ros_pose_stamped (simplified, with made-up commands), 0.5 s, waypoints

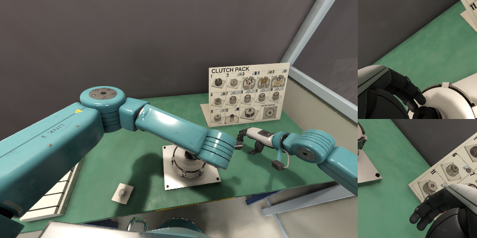R 445 -246 68, 10 6 -99, 85 52 12, 40, tips 15 19 124, 23 74 125, 7 74 125. L 376 -12 103, 0 0 -100, -82 -57 0, 39, tips 15 -20 125, 24 -73 125, 7 -73 125. Base. Camera 136 8 545, 67 7 -74, 10 -100 0
right_pose: {position: {x: 0.4450, y: -0.2462, z: 0.0675}, orientation: {x: 0.489, y: 0.870, z: 0.050, w: 0.030}}
right_gripper: {position: 0.0403}
right_thumb: {thumb_x: 0.0151, thumb_y: 0.0191, thumb_z: 0.1242}
right_index: {index_x: 0.0233, index_y: 0.0744, index_z: 0.1252}
right_middle: {middle_x: 0.0065, middle_y: 0.0745, middle_z: 0.1251}
left_pose: {position: {x: 0.3764, y: -0.0123, z: 0.1034}, orientation: {x: -0.886, y: 0.464, z: -0.001, w: 0.001}}
left_gripper: {position: 0.0385}
left_thumb: {thumb_x: 0.0149, thumb_y: -0.0198, thumb_z: 0.1245}
left_index: {index_x: 0.0242, index_y: -0.0734, index_z: 0.1254}
left_middle: {middle_x: 0.0066, middle_y: -0.0733, middle_z: 0.1255}
base: {forward: 0.0000, left: 0.0000, turn_left: 0.000}

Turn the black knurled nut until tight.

right_gripper: {position: 0.0401}
right_thumb: {thumb_x: 0.0152, thumb_y: 0.0191, thumb_z: 0.1242}
right_index: {index_x: 0.0233, index_y: 0.0746, index_z: 0.1252}
right_middle: {middle_x: 0.0065, middle_y: 0.0748, middle_z: 0.1251}
left_pose: {position: {x: 0.3763, y: -0.0122, z: 0.1033}, orientation: {x: -0.885, y: 0.465, z: -0.001, w: 0.001}}
left_gripper: {position: 0.0268}
left_thumb: {thumb_x: 0.0150, thumb_y: -0.0226, thumb_z: 0.1247}
left_index: {index_x: 0.0242, index_y: -0.0653, index_z: 0.1254}
left_middle: {middle_x: 0.0066, middle_y: -0.0637, middle_z: 0.1255}
